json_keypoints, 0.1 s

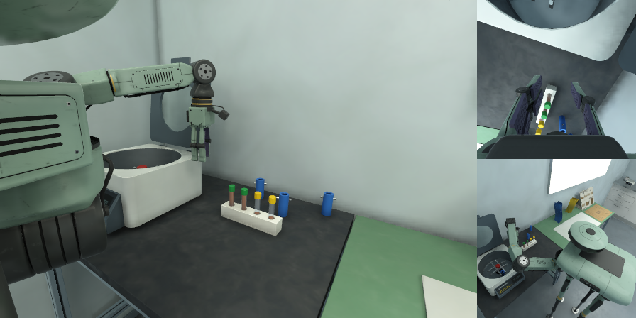R 704 62 191, -1 0 -100, 99 11 -1, 52. Base. Camera 68 -323 385, 89 36 -27, 38 -92 2
{"arm": {"points": [705.1, 61.8, 311.3, 668.7, 57.4, 191.5, 740.1, 65.6, 191.0]}, "base": [0.0, 0.0, 0.000]}

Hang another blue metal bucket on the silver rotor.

{"arm": {"points": [729.6, 34.5, 305.3, 694.5, 28.7, 185.2, 765.5, 39.9, 185.4]}, "base": [-0.2, -0.1, 0.000]}
